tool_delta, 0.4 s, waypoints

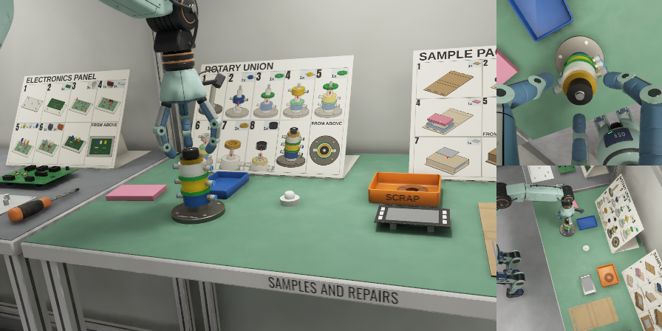R -134 211 879, 0 100 0, 19 0 -98, 66, tips 0 -42 147, 35 20 147, -35 20 146. Camera 352, -3 28 96, 100 9 0

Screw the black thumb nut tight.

R497504463500500500524t500489500i511506500m489506500
